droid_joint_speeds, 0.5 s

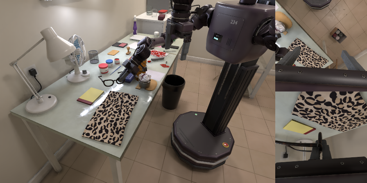R joints 42 33 -42 90 -36 -50 77, 690 -136 144, 75 12 -65, -14 99 3, 5. L joints 144 13 -127 86 -75 53 153, 503 92 377, 0 0 -100, 0 100 0, 110. Torso joints 671. Camera 878 604 631, -30 -74 -60, -93 37 1

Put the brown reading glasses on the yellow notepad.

[0.39, -0.30, -0.15, -1.02, 0.32, 0.30, -0.33, 1.00, 0.00, 0.01, 0.00, 0.01, 0.00, -0.01, 0.01, 0.00, 0.003]
